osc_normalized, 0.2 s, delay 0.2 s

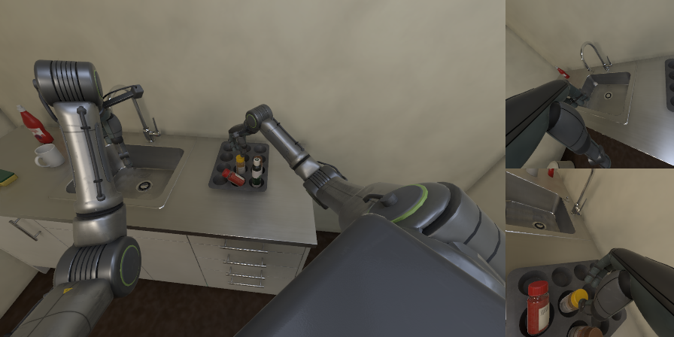R 749 -480 142, 1 0 -100, 100 0 1, 35, tips 18 28 148, 25 81 150, 5 81 150, -15 76 145, -33 78 130. L 707 -62 384, 0 0 -100, -100 0 0, 114, tips 18 13 147, 25 -124 148, 5 -124 149, -15 -125 145, -33 -123 122. Camera 123 -56 749, 56 -46 -69, -63 -78 0

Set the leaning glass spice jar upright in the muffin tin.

[-0.068, -0.140, 0.187, 0.000, 0.000, 0.000, 0.00, 0.001, -0.013, 0.000, 0.000, 0.015, -0.006, 0.000, 0.015, -0.005, 0.000, 0.034, 0.000, 0.000, 0.034, 0.001, 0.000, 0.000, 0.000, 0.000, 0.000, 0.000, -1.00, 0.000, 0.000, 0.000, 0.000, 0.000, 0.000, 0.000, 0.000, 0.000, 0.000, 0.000, 0.000, 0.000, 0.000, 0.000]
